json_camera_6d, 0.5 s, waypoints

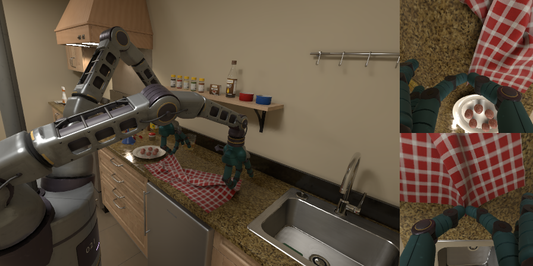R 177 269 1116, -1 93 37, 64 -28 71, 0, tips 0 -17 232, 37 139 226, 0 9 236, -37 141 225. L -192 124 1465, 7 90 43, -71 35 -61, 0, tips 0 17 232, 37 -124 232, 0 -8 235, -37 -124 232. Camera 669, 7 -95 -31
{"right": {"position": [0.177, 0.269, 1.116], "rotation": [-0.766, -0.240, 0.596, 0.643, -0.279, 0.714], "gripper": 0.000, "thumb": [0.000, -0.017, 0.232], "index": [0.037, 0.139, 0.226], "middle": [0.000, 0.009, 0.236], "ring": [-0.037, 0.141, 0.225]}, "left": {"position": [-0.192, 0.124, 1.465], "rotation": [0.703, 0.263, -0.660, -0.707, 0.352, -0.613], "gripper": 0.000, "thumb": [0.000, 0.017, 0.232], "index": [0.037, -0.124, 0.232], "middle": [0.000, -0.008, 0.235], "ring": [-0.037, -0.124, 0.232]}}

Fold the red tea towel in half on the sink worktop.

{"right": {"position": [0.180, 0.264, 1.110], "rotation": [-0.753, -0.249, 0.609, 0.658, -0.270, 0.703], "gripper": 0.000, "thumb": [0.000, -0.005, 0.227], "index": [0.037, 0.142, 0.224], "middle": [0.000, -0.010, 0.227], "ring": [-0.037, 0.143, 0.224]}, "left": {"position": [-0.192, 0.118, 1.463], "rotation": [0.703, 0.261, -0.662, -0.708, 0.339, -0.619], "gripper": 0.000, "thumb": [0.000, 0.005, 0.227], "index": [0.037, -0.124, 0.232], "middle": [0.000, 0.010, 0.227], "ring": [-0.037, -0.124, 0.232]}}
